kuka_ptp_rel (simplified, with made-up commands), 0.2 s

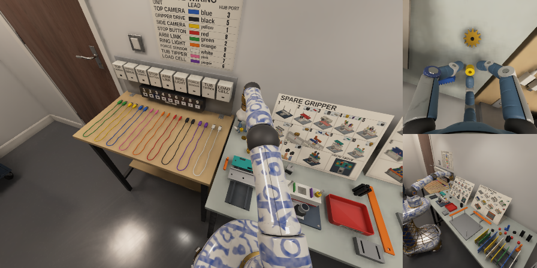R joints -21 70 -20 35 18 77 -76, 688 173 815, 1 -1 -100, 6 100 -1, 30, tips 0 -23 147, 20 12 147, -20 12 147. Torso joints 456. Base. Camera 14 177 1478, 63 22 -75, 33 -94 0

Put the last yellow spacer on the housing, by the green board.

PTP_REL {A1 0.01, A2 0.04, A3 0.00, A4 -0.08, A5 0.00, A6 0.04, A7 0.01}
GRIP(8.0)
SET_thumb({thumb_x 0.0, thumb_y 6.1, thumb_z 0.0})
SET_index({index_x -8.0, index_y -4.8, index_z 0.0})
SET_middle({middle_x 8.0, middle_y -4.7, middle_z 0.1})
